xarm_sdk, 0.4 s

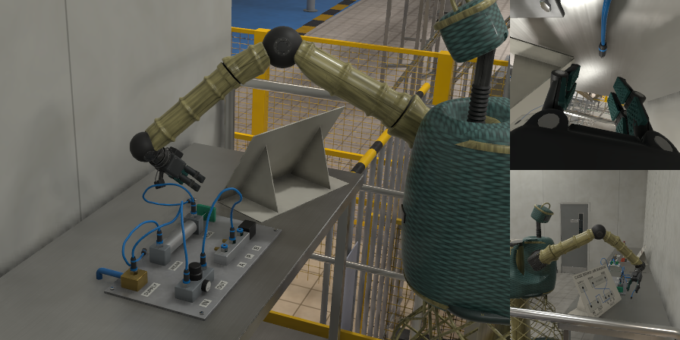R 798 -358 82, -49 -57 -66, 76 -65 1, 60. Base. Camera 526 1764 1036, 3 -92 -40, -100 -5 3
arm.set_servo_cartesian([797.5, -358.3, 81.7, 179.5, 48.4, 49.0])
arm.set_gripper_position(453)
base.move(0.0, 0.0, 0.0)

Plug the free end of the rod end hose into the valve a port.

arm.set_servo_cartesian([797.3, -357.0, 68.6, 179.9, 48.6, 52.9])
arm.set_gripper_position(255)
base.move(0.1, 0.0, 0.0)
